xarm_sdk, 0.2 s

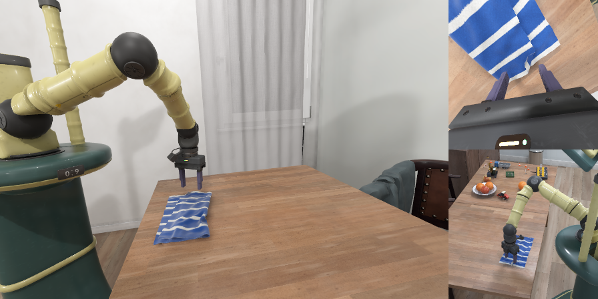R 303 380 48, -4 0 -100, -97 -24 4, 63. Camera 847 -145 339, -57 80 -21, 82 57 -5
arm.set_servo_cartesian([302.7, 379.8, 48.0, 177.9, 0.7, -76.0])
arm.set_gripper_position(485)

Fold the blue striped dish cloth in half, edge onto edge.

arm.set_servo_cartesian([302.8, 375.8, 47.0, 175.4, 0.8, -83.0])
arm.set_gripper_position(400)
